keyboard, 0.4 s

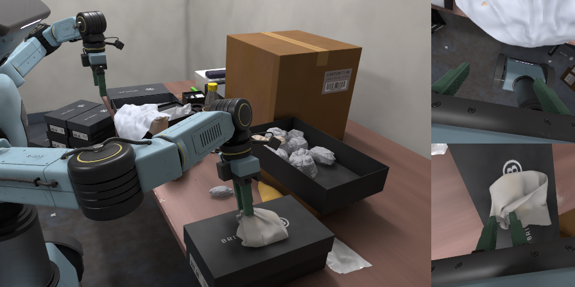R 76 479 623, 19 96 -22, 34 -27 -90, 22. L -383 385 1142, 0 100 0, 43 0 -90, 110. Camera 1268, 1 46 89, 100 -2 0

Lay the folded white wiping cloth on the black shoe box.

R> a2 r10 w3 k1 l2
